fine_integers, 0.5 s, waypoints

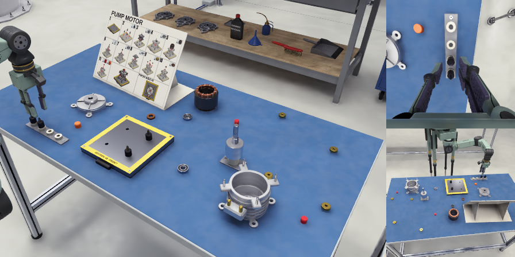R 690 215 103, 0 -1 -100, -96 29 0, 34. Base. Camera -122 -608 796, 75 25 -61, 31 -95 0
68999,21480,10268,18617,-25228,94,3443,0,0,0

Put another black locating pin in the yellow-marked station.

69109,22126,9480,18817,-25218,99,3444,-41,39,-3
